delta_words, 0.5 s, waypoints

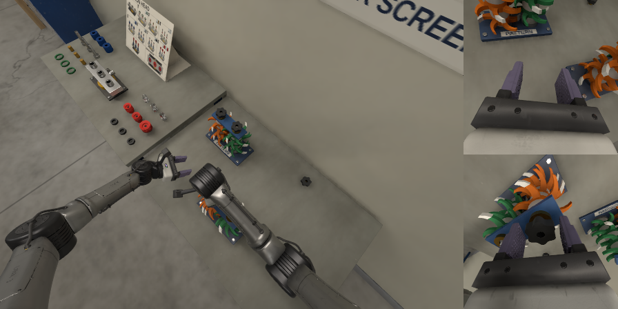R -66 690 153, 0 100 0, -35 0 94, 58. L -198 793 301, 83 45 34, 38 -1 -93, 55. Base. Head 0 66. Camera 917, 0 91 41, 100 0 0

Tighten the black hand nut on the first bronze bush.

R right 0 ccw 52 L right 0 B500500500 E500500
